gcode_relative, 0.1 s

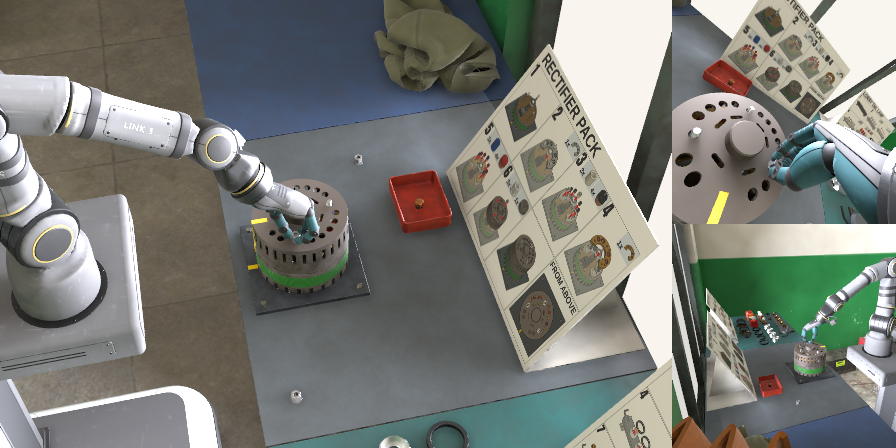R 430 -49 131, 0 0 -100, 92 -38 0, 4, tips 13 32 104, 21 49 105, 5 49 104. Base. Camera 315 -1001 1279, 12 64 -76, 98 -21 -2

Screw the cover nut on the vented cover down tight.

G91 G1 X0.0 Y0.0 Z0.0 A0.0 B0.0 C-2.5 S0.0
M100 (thumb) -0.1 -1.8 0.9
M100 (middle) -0.4 1.2 1.1
